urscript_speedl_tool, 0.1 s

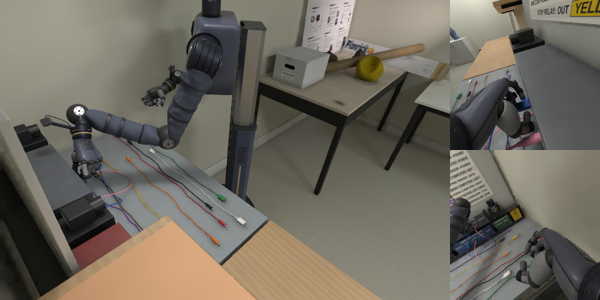R -312 625 1180, 4 50 -86, -100 0 -5, 13, tips 17 27 107, 17 67 108, 6 43 74, -10 40 66, -21 39 59. L -442 633 657, -23 90 -36, -75 8 66, 15, tips 17 -26 107, 20 -68 108, 6 -44 66, -10 -41 59, -22 -40 53. Base. Camera 786, 4 59 81, 100 -6 0

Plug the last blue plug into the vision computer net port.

speedl(in_tool([0.000, 0.000, 0.000, 0.00, 0.00, 0.00]), a=5) # right
rq_move(220) # right
set_thumb([0.000, 0.000, 0.000]) # right
set_index([0.000, 0.000, 0.000]) # right
set_middle([0.000, 0.000, 0.000]) # right
set_ring([0.000, 0.000, 0.000]) # right
set_little([0.000, 0.000, 0.000]) # right
speedl(in_tool([-0.003, -0.009, -0.056, 0.00, 0.00, 0.00]), a=5) # left
rq_move(218) # left
set_thumb([0.000, 0.000, 0.000]) # left
set_index([0.000, 0.000, 0.000]) # left
set_middle([0.000, 0.001, 0.009]) # left
set_ring([0.000, 0.008, 0.025]) # left
set_little([0.005, 0.006, 0.015]) # left
set_base([0.000, 0.000, 0.00])
